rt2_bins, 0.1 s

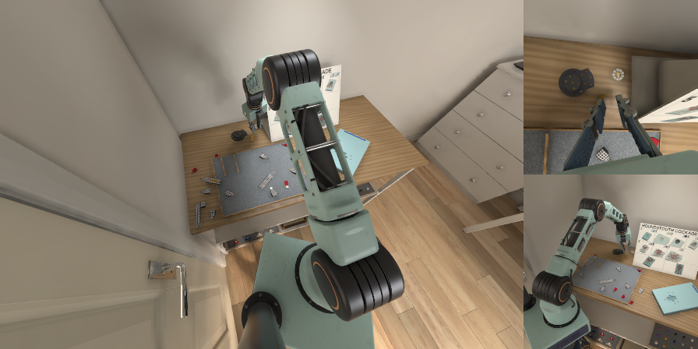R 642 327 80, 25 5 -97, 74 -66 15, 26. Base. Camera -14 150 730, 50 11 -86, 22 -98 0

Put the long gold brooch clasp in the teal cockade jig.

0 126 129 129 118 126 165 207 128 128 128
